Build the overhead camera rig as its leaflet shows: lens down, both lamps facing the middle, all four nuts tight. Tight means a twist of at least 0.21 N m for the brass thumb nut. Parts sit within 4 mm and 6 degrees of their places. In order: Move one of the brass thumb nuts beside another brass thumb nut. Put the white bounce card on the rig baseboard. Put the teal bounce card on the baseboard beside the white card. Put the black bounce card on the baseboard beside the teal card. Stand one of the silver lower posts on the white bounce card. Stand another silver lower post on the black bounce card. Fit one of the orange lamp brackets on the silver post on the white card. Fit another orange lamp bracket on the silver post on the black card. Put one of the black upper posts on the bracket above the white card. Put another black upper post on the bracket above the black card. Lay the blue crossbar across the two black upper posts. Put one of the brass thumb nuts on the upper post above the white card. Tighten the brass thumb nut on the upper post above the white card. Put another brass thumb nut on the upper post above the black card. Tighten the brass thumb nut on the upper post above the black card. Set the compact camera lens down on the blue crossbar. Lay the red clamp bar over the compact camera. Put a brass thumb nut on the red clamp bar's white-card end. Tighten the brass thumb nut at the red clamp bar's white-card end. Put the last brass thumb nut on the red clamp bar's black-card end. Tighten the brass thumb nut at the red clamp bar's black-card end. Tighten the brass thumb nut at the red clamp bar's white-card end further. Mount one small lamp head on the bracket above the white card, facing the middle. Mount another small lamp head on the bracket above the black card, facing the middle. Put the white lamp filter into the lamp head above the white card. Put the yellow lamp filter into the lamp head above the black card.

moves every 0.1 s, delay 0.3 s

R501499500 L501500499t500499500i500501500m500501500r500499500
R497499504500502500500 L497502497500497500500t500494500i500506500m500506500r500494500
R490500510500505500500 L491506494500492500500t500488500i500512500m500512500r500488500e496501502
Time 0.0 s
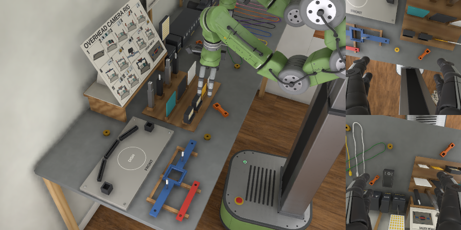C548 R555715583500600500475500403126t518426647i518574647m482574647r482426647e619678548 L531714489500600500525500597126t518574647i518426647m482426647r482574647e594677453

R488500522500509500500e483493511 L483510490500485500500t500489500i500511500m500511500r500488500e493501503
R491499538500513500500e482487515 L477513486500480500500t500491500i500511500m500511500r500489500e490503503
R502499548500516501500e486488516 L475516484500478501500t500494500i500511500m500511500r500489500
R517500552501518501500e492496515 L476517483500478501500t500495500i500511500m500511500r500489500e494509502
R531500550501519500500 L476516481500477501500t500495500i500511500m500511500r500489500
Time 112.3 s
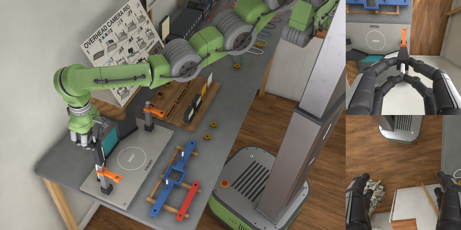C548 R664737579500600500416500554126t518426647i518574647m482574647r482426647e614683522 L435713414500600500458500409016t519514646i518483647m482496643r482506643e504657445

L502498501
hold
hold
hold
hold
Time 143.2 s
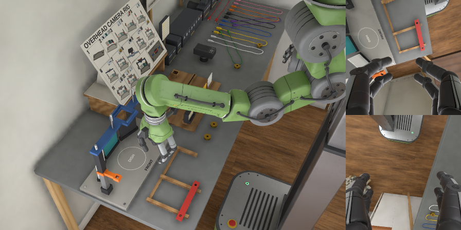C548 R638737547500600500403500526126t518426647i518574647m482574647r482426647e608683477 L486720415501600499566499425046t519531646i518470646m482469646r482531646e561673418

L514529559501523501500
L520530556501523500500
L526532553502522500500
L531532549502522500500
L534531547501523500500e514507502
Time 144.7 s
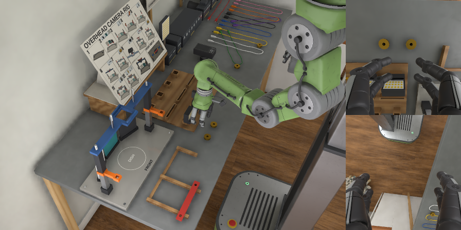C548 R638737547500600500403500526126t518426647i518574647m482574647r482426647e608683477 L530767489499600499453498411046t519531646i518470646m482469646r482531646e573688427

L507505506
hold
L500500499501500499500
hold
hold
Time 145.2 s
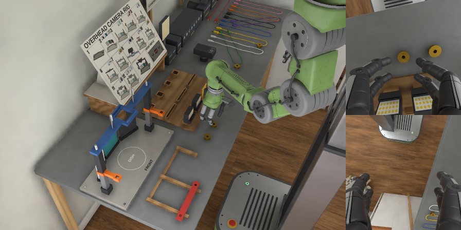C548 R638737547500600500403500526126t518426647i518574647m482574647r482426647e608683477 L540774498499600499440499420046t519531646i518470646m482469646r482531646e573689432

hold
hold
L500500499
L499501498
hold
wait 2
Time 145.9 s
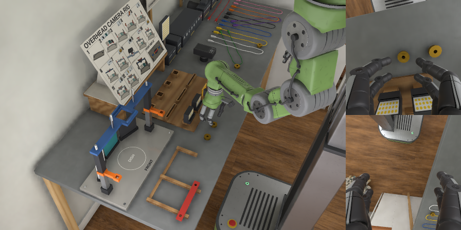C548 R638737547500600500403500526126t518426647i518574647m482574647r482426647e608683477 L540774498500600500440500420046t519531646i518470646m482469646r482531646e573689432

L500509502
L500518503t500498500i500502500m500502500r500498500
L500521503500499500500t500492500i500508500m500508500r500492500
L499518501t500489500i500512500m500511500r500489500
L500511500t500489500i500512500m500511500r500489500
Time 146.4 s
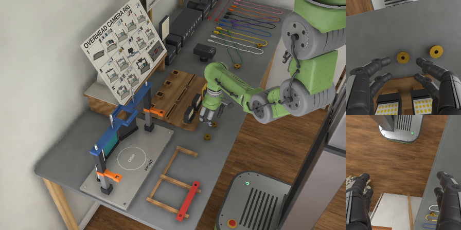C548 R638737547500600500403500526126t518426647i518574647m482574647r482426647e608683477 L539778498500600499440500420045t519531646i518470646m482470646r482530646e572690434

L500503499t500489500i500512500m500511500r500489500
Lt499500500i500501500m500505500r500495500
Lt500495498i500508497m500505498r500495498
Lt500490495i500516493m500510495r500490495
Lt500486494i500520491m500514493r500486493
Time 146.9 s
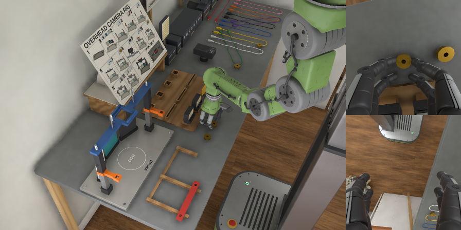C548 R638737547500600500403500526126t518426647i518574647m482574647r482426647e608683477 L539783499500600499441500419024t519520647i518480648m482483646r482517646e571690436

Lm500511495
Lt500485495i500521492m500508497r500493497
Lm500506498r500494498
hold
L500498499
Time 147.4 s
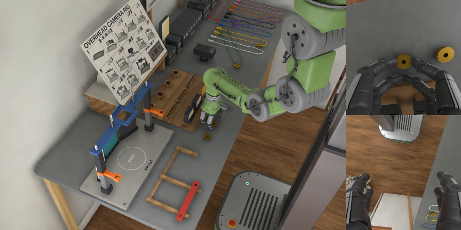C548 R638737547500600500403500526126t518426647i518574647m482574647r482426647e608683477 L539783498500600499441500419022t518520646i518481646m482494642r482506641e571690435

L499490499500498500500
L497481496500494500500
L487472487500487501500
L477466478500481500500
L468463470500476500500
L464462465500474500500
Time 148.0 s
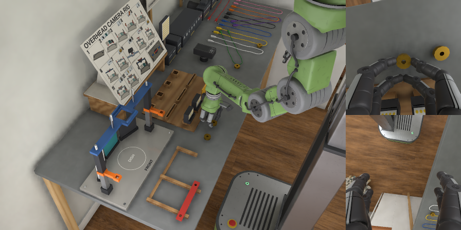C548 R638737547500600500403500526126t518426647i518574647m482574647r482426647e608683477 L538779498500600500444500417022t518519646i518481646m482494642r482506642e572690434

L463462463499473500500
L464461463499473500500
L462461463499473500500e496488497
L461461463499473500500
L460461464498473500500
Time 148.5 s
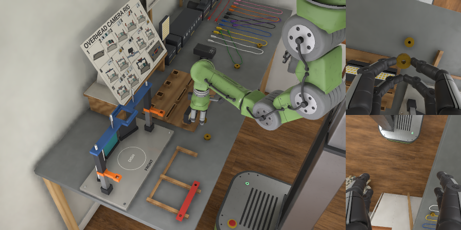C548 R638737547500600500403500526126t518426647i518574647m482574647r482426647e608683477 L523761483500600501482501402022t518519646i518481646m482494642r482506642e573688425

L460461464498473500500
L460461464499473500500
L460461464499473500500
L461461464499473500500
L461460464499473500500
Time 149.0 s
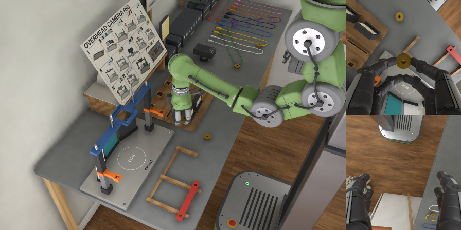C548 R638737547500600500403500526126t518426647i518574647m482574647r482426647e608683477 L503740464500600500530500404022t518519646i518481646m482494642r482506642e569682425

L462461465499473500500
L462461465499473500500
L462462465499473500500
L461461465499473500500
L461462464499473500500
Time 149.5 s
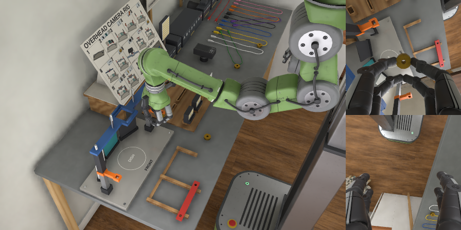C548 R638737547500600500403500526126t518426647i518574647m482574647r482426647e608683477 L480719444500600501574500433022t518519646i518481646m482494642r482506642e551672425

L461463462499473501500e462470490
L461468462499474501500e462470487
L460474462500474501500i499521492e462471486
L459487463500475501500i499521492
L461502465500476501500i499521492
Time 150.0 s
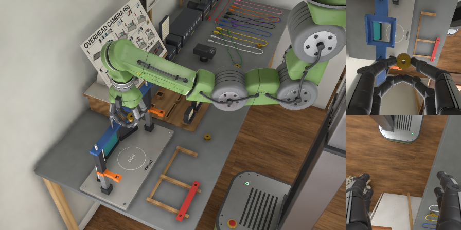C548 R638737547500600500403500526126t518426647i518574647m482574647r482426647e608683477 L459700424501600500597499476022t518519646i518481646m482494642r482506642e531658420

L471521473499478501500i499521492
R501500500 L483534483499480502500i499521492
L494533492499487502500i498521492
L500522498500493502500i498521492
L502511501i498521492
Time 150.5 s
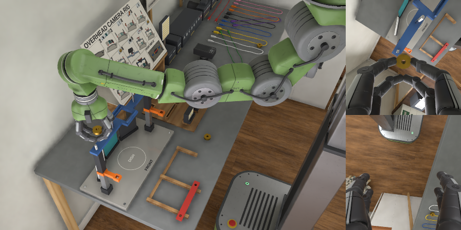C548 R638737547500600500403500526126t518426647i518574647m482574647r482426647e608683477 L441701407502600500598498519022t518519646i518481646m482494642r482506642e515654413

Li498521492
Li498521492
Li498521492
Li498521492
Li498521492
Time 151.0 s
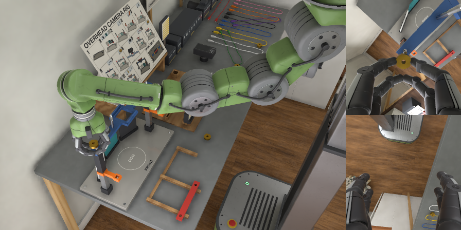C548 R638737547500600500403500526126t518426647i518574647m482574647r482426647e608683477 L439709405501600500596499529022t518519646i518481646m482494642r482506642e516658412

L502498501i498521492
L503498501i498521492
Li498521492
L502498501i498521492
Li498521492
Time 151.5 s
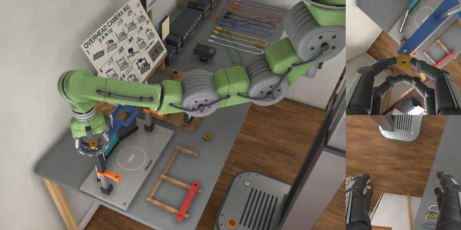C548 R638737547500600500403500526126t518426647i518574647m482574647r482426647e608683477 L439709405501600500596499529022t518519646i518481646m482494642r482506642e516658412

Li498521492
L502499501500499500500i498521492
L502499501500496500500i498521492
L503499502500492500500i498521492
L503499504500487500500i498521492
L504500505500483500500i498521492
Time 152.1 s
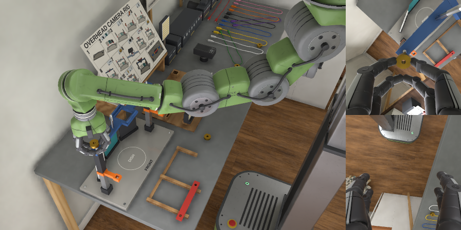C548 R638737547500600500403500526126t518426647i518574647m482574647r482426647e608683477 L440709406501600500595499531022t518519646i518481646m482494642r482506642e516659413

L503500505500482500500i498521492
L503500506500483500500i498521492
L503501506500483500500i498521492
L503502505500486500500i498521492
L503503503i498521492
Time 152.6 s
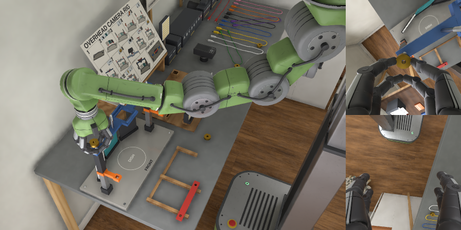C548 R638737547500600500403500526126t518426647i518574647m482574647r482426647e608683477 L441709408501600500583499556022t518519646i518481646m482494642r482506642e516660413

L502503502500498501500i497521492
L502504501i497521492
L502504501t501485494i497521492
L502505500i497521492
L502505500i497521492
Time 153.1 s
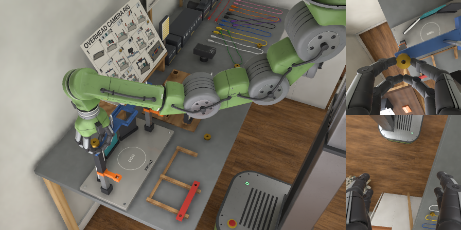C548 R638737547500600500403500526126t518426647i518574647m482574647r482426647e608683477 L441711409500600500575499566022t518519646i518481646m482494642r482506642e517662414

L501504500t500485494i497521492
L502504501i497521492
L502504500i497521492
L502503500i498521492
L502501500i498521492
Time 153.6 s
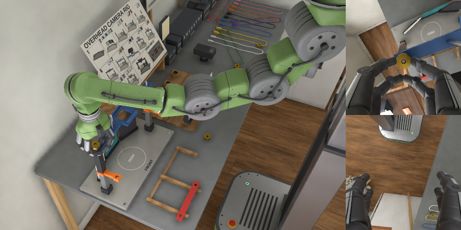C548 R638737547500600500403500526126t518426647i518574647m482574647r482426647e608683477 L441714409500600500575499566022t519519646i518481646m482494642r482506642e518664414

Li498521492
Li498521492
Li498521492
L501500500500507500500i498521492
L500499498499519500500i498521492
L497499497499534500500i498521492
